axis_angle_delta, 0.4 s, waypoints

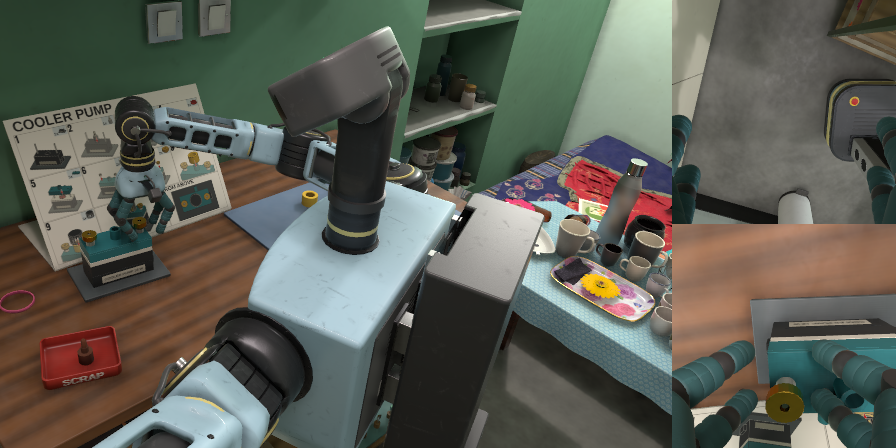R 547 -188 115, 0 -1 -100, 48 88 -1, 35, tips 18 -26 131, 19 26 131, -19 26 131, -19 -26 131. L 337 472 221, 0 0 -100, 0 -100 0, 112, tips 19 66 131, 19 -66 131, -19 -66 131, -19 66 131. Base. Camera -160 576 811, 32 -78 -55, -89 -44 11

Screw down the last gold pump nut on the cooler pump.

right position: -0.1 -1.2 0.1; rotation: 0.00 0.00 1.00 38.0; gripper: 3.6; thumb: 0.0 0.0 0.0; index: 0.0 0.0 0.0; middle: 0.0 0.0 0.0; ring: 0.0 0.0 0.0
left position: 0.0 0.0 0.0
base: 0.0 0.0 0.0
